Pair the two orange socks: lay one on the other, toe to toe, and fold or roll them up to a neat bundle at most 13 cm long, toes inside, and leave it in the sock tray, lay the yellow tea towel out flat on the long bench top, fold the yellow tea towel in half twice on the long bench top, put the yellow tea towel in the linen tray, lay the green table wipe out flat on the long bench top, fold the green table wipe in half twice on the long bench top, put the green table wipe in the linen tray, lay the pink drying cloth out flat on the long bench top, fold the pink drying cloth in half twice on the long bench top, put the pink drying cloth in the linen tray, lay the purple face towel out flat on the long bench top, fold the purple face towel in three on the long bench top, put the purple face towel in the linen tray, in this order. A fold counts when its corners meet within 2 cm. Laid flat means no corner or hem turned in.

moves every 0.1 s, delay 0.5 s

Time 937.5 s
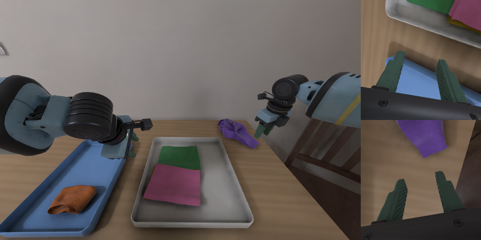C533 R588580351501599512590494542042e617528274 L461575328504587550501550413045e387517273 E500532

R501507502499483498500
R501507503499483499500
R500507502499483499500
R500508502500482498500
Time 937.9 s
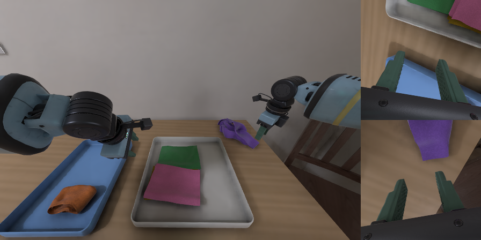C533 R588583352501599511574492567042e616530275 L461575328504586550501550413045e388517272 E500532

R500508502500482498500
R500509502499483498500e497501503
R500510503499483498500
R500509503499483498500
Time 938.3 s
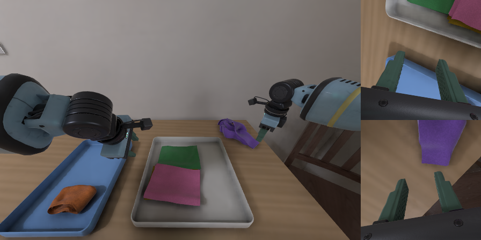C533 R589585353500599510557491582039e616532276 L461575328504586550501550413045e388517272 E500532

R500510502500484498495
R501516502500487499500
R501521503500491499500
R501520502
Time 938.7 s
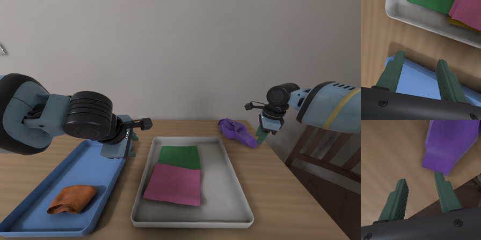C533 R589589354501600509533491594039e614533277 L461574328504587550501550413045e388517272 E500532

R500514501500499500500
R500508500
hold
hold
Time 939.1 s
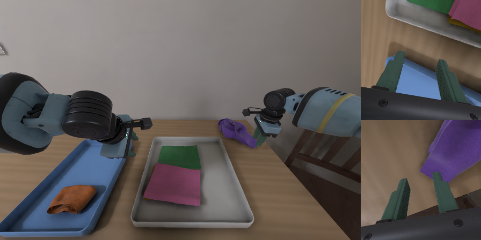C533 R590595355501600509514491599034e614536278 L461574328504586550501550413045e387517272 E500532

hold
R500504501
R501509501
R501511501e499501501
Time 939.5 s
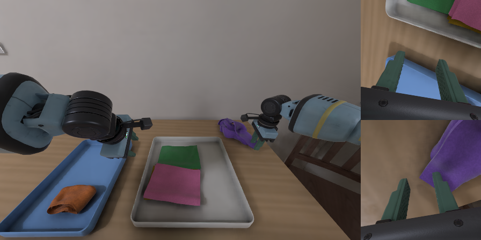C533 R590599355501600509513491599034e613538279 L461574328504586550501550413045e388517272 E500532

R501509500501500500500
R500506500
R500504500
hold
R500503500500500500495
